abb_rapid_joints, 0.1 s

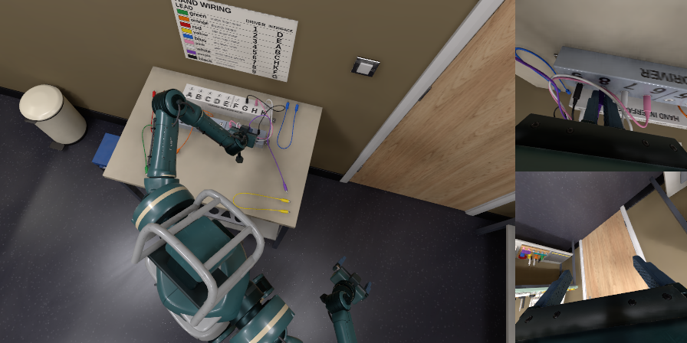R joints 80 88 -110 136 -160 49 -103, 409 -329 99, 71 0 -71, 0 100 0, 110. L joints -66 135 25 112 29 -54 128, 517 360 65, 63 33 -70, -46 89 0, 10. Torso joints 391. Base. Camera 63 -134 1344, 26 24 -93, 74 -68 3
T_ROB_R: MoveAbsJ [79.8,88.3,-109.7,136.2,-160.0,49.2,-102.9], vmax, fine, tool0;
T_ROB_R: g_MoveTo 110.0;
T_ROB_L: MoveAbsJ [-66.3,135.1,24.6,111.7,29.0,-54.1,128.3], vmax, fine, tool0;
T_ROB_L: g_MoveTo 10.4;
Set_torso [391.5];
Set_base [0.0,0.0,0.0];

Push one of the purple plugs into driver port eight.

T_ROB_R: MoveAbsJ [79.9,88.2,-109.6,136.2,-159.6,49.4,-103.1], vmax, fine, tool0;
T_ROB_L: MoveAbsJ [-66.8,137.2,22.7,110.3,28.9,-52.3,130.6], vmax, fine, tool0;
T_ROB_L: g_MoveTo 0.0;
Set_base [-0.1,0.2,0.0];
